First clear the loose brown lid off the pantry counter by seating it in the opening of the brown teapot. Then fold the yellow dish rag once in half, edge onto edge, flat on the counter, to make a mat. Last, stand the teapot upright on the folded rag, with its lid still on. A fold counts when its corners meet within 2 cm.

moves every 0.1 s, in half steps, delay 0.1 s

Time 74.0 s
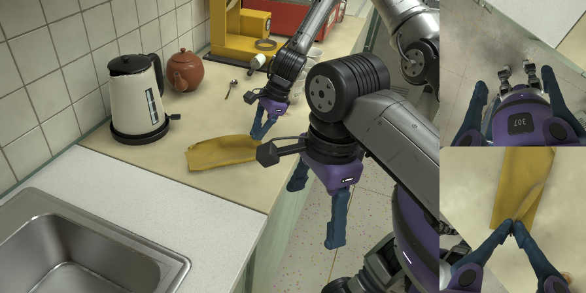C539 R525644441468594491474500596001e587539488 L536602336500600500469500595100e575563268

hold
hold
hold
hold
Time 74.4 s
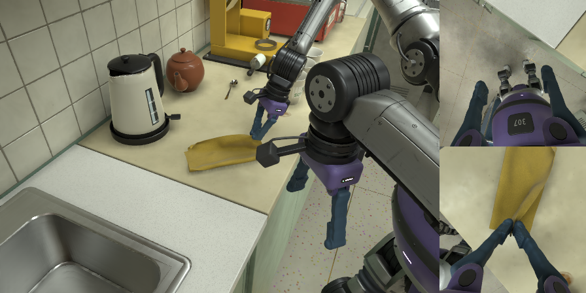C539 R525644441468594491474500596001e587539488 L536602336500600500469500595100e575563268

hold
hold
hold
hold
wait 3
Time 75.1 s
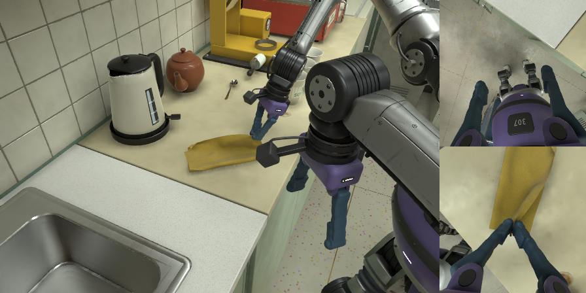C539 R525644441468594491474500596001e587539488 L536602336500600500469500595100e575563268

hold
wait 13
R497510518
R494520535
R491526542
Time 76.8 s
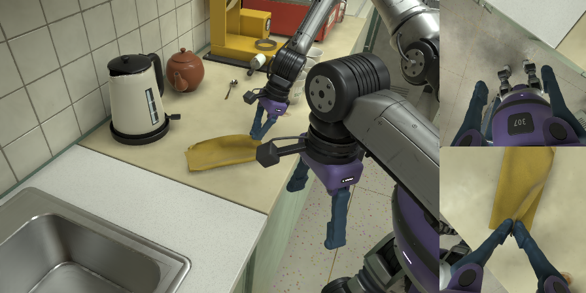C539 R525645444468594491474500596001e587539488 L536602336500600500469500595100e575563268

R493526540
R494528531
R495528520
R498518509
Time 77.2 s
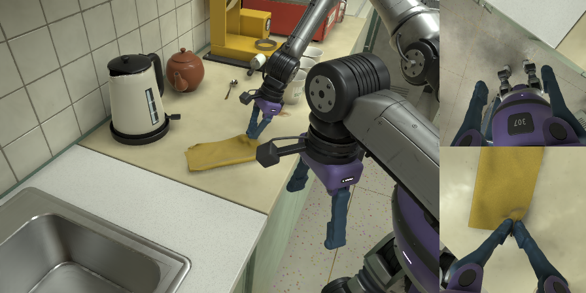C539 R523651451468594491474500596001e586542489 L536602336500600500469500595100e575563268

hold
hold
hold
hold
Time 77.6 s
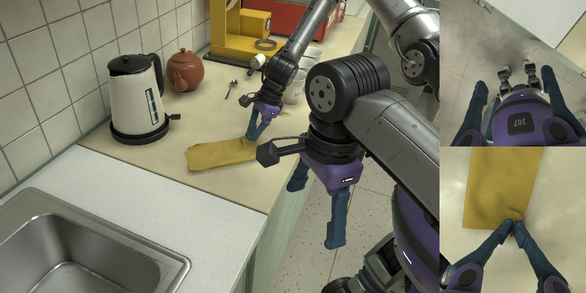C539 R523653452468594491474500596001e586543489 L536602336500600500469500595100e575563268

hold
hold
hold
R500500500500500500511
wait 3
R499498502
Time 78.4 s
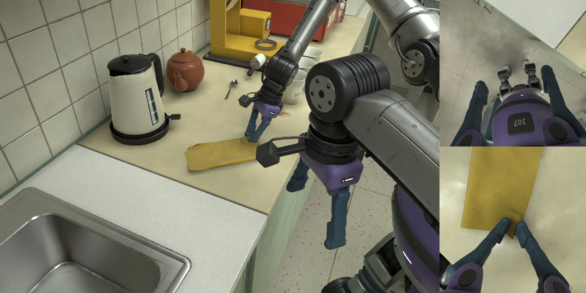C539 R523653452468594491474500596012e586543489 L536602336500600500469500595100e575563268

R496492514
R493478521
R492454515
R482442503
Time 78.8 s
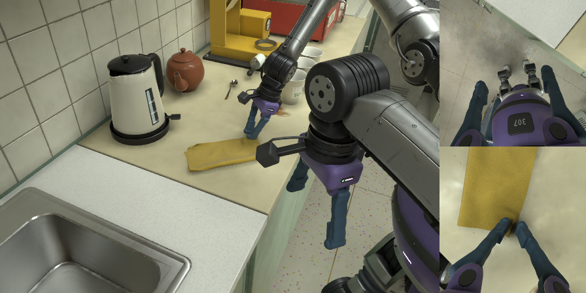C539 R522649455468594491474500596012e588537487 L536602336500600500469500595100e575563268

R454458486499500504500
R428480475
R416498470499500504500e455554511
R413506467498500507500e448562507
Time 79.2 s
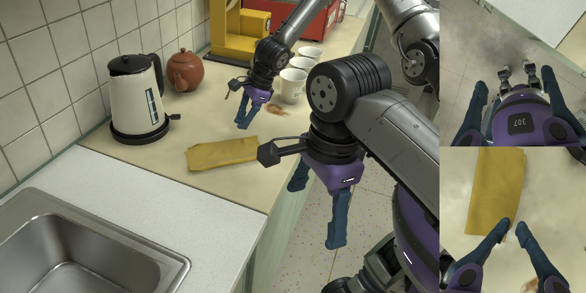C539 R511641451466593491474500596012e583542487 L536602336500600500469500595100e575563268

R415508466498500507500e447564503
R416508468498500507500e443546489
R414508471498502507500e435520471
R418508469498500507500e433502457
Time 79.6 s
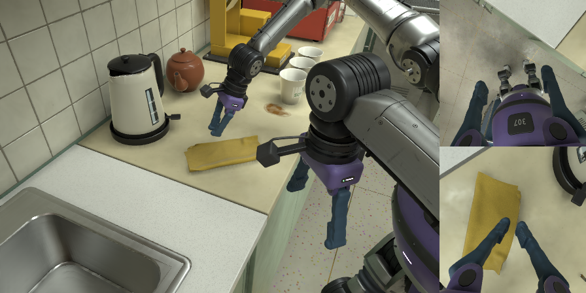C539 R492643444462592490474500597012e570552485 L536602336500600500469500595100e575563268

R436506473500500506500e447496459
R455504480500500506500e464498471
R476500490e483498486
hold
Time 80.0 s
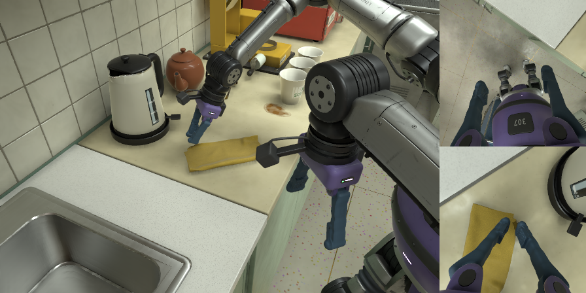C539 R479644439459590489475500597012e561551478 L536602336500600500469500595100e575563268

hold
hold
R500504500499500498515
R499522502497498488500
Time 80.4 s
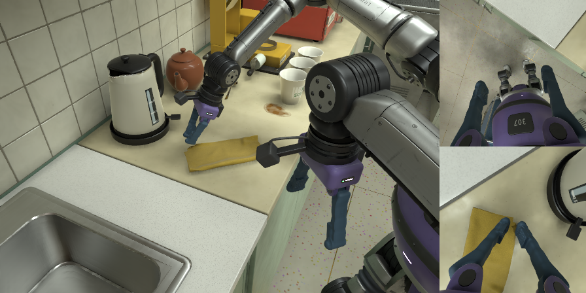C539 R479644439459590489474500597012e561551478 L536602336500600500469500595100e575563268

R499538504494498481500
R499542504496498485500
R500532500
R500516500
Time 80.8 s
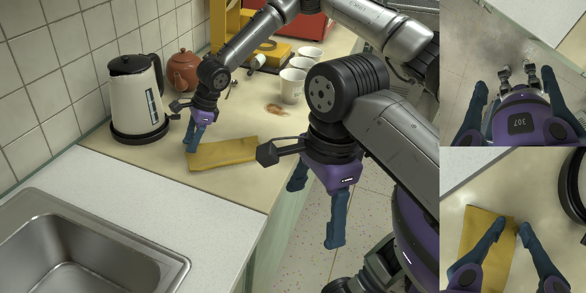C539 R479653440468594486473505596027e557556476 L536602336500600500469500595100e575563268

R500504500500500500500
hold
hold
R500500500500500500490
R500500500500500500490
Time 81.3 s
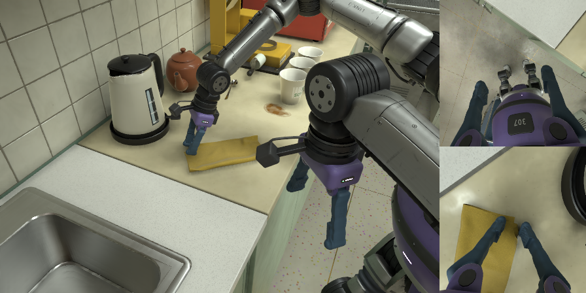C539 R479653440468594486473505596027e557557476 L536602336500600500469500595100e575563268

R500500500500500500490
R500500500500500500491
R500500500500500500491
R500500500500500500493
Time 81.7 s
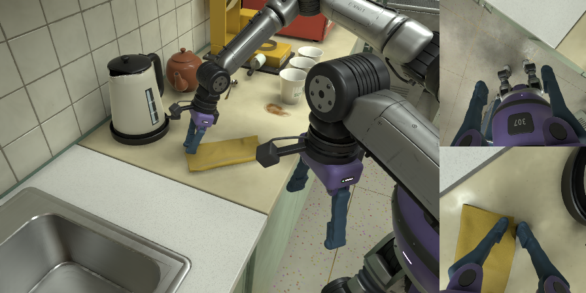C539 R479653440468594486473505596007e557557476 L536602336500600500469500595100e575563268

hold
hold
R500500500500500500495
hold
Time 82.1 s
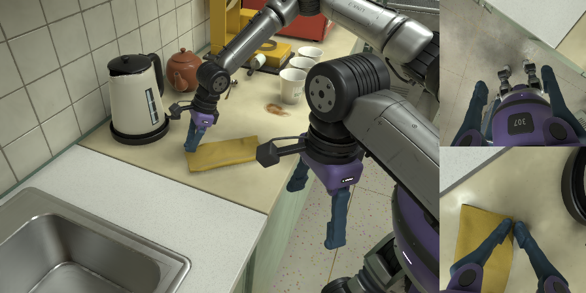C539 R479653440468594486473506596002e557557476 L536602336500600500469500595100e575563268

hold
hold
hold
hold
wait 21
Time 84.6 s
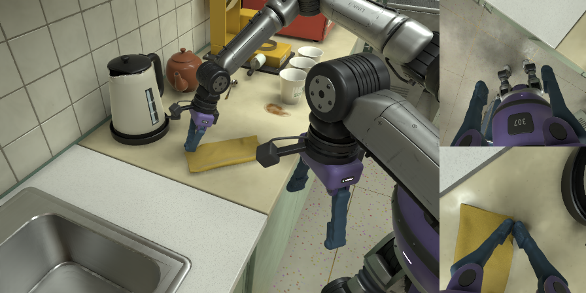C539 R479653440468594486473506596001e557557476 L536602336500600500469500595100e575563268

hold
hold
R496486495
R492476488502500501500
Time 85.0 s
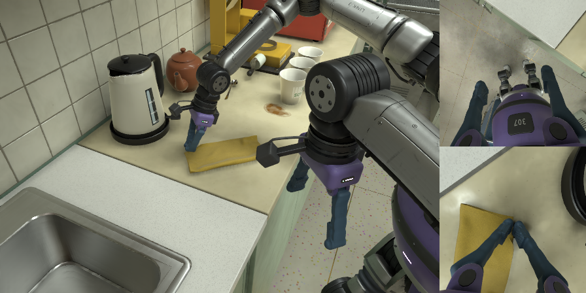C539 R479652439468594486473506596001e557556476 L536602336500600500469500595100e575563268

R485484484507500502500
R479500485509502502500
R484514494
R494518502502500501500
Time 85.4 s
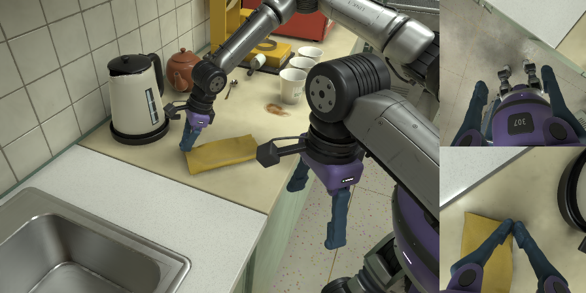C539 R475651437467594490474501597001e553554471 L536602336500600500469500595100e575563268

R499512504
R501506502
hold
R500500500
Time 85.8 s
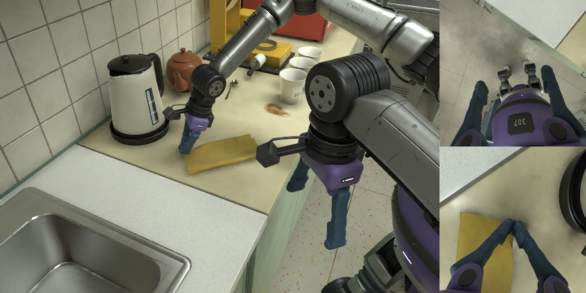C539 R475653437467594491474500596001e552555471 L536602336500600500469500595100e575563268

hold
hold
hold
hold
R500500500500500500511
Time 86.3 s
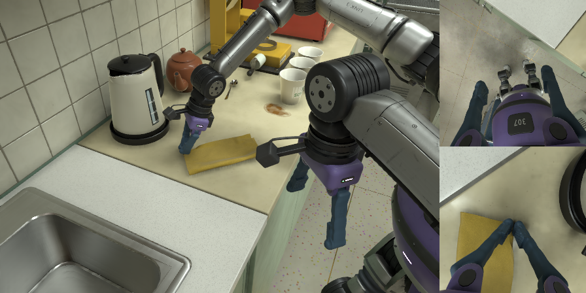C539 R475653437467594491474500596001e552555471 L536602336500600500469500595100e575563268

hold
hold
hold
R499500504
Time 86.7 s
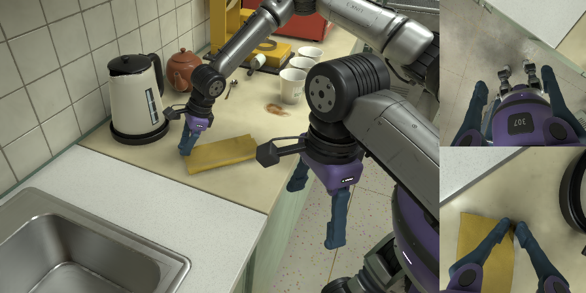C539 R475653437467594491474500596012e552555471 L536602336500600500469500595100e575563268

R496498514
R493488521
R495466520
R497448518e521482515
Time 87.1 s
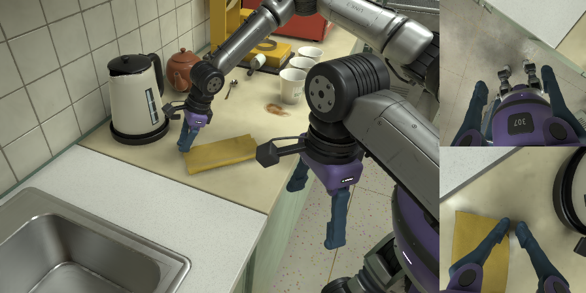C539 R474649441467594491474500596012e555555473 L536602336500600500469500595100e575563268

R499440519
R501438527
R506442534
R507450538
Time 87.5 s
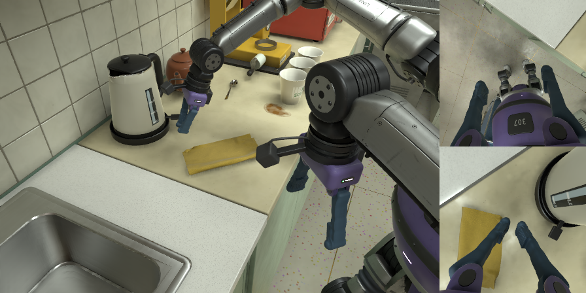C539 R475636447467594490474500596012e561552479 L536602336500600500469500595100e575563268

R505460532
R504474520
R501488510
hold
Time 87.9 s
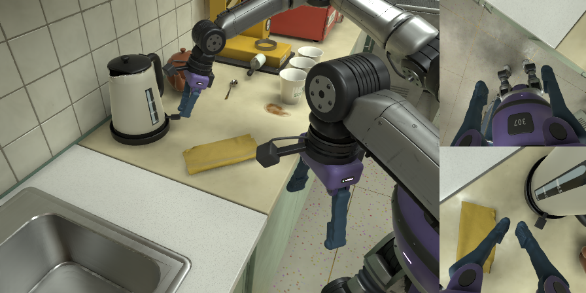C539 R476630451467594491474500596012e566552482 L536602336500600500469500595100e575563268

hold
hold
R501520481498500501515
R503542462498500499500
R504558449495500497500
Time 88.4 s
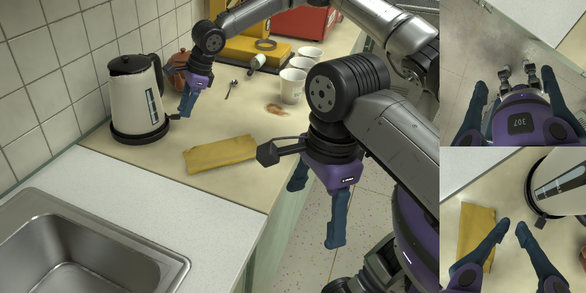C539 R476633449467594490474501596014e563552480 L536602336500600500469500595100e575563268

R504566443
R505566453496500499500
R503558468
R502548485
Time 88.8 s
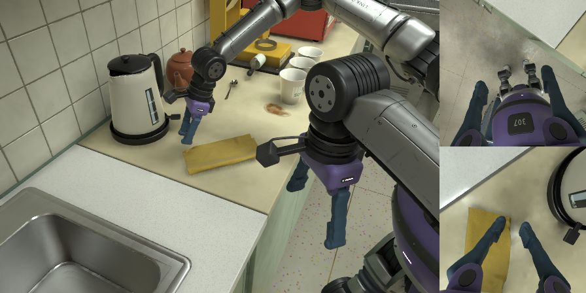C539 R477647438469594487474504596027e556554474 L536602336500600500469500595100e575563268

R501536496498500501500
R501518502
hold
R500500500
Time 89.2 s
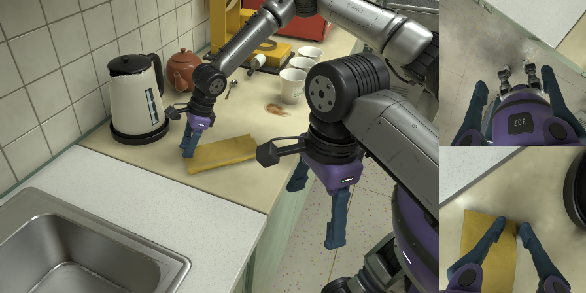C539 R477653437468594487474505596027e554556473 L536602336500600500469500595100e575563268

hold
R500500500500500500472
hold
hold
hold
